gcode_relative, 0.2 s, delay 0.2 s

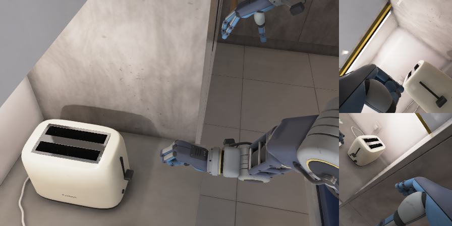R 554 -323 1312, 0 0 -100, 100 0 0, 81, tips 13 -10 103, 18 89 104, 3 89 105, -11 90 102. L 707 -32 1121, 72 0 -69, -69 0 -72, 0, tips 17 -37 67, 15 -40 104, 5 -37 63, -8 -33 55. Camera 612 431 1765, 13 -69 -71, -98 -19 1

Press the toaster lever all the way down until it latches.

T2 G91 G1 X-7.3 Y0.5 Z3.5
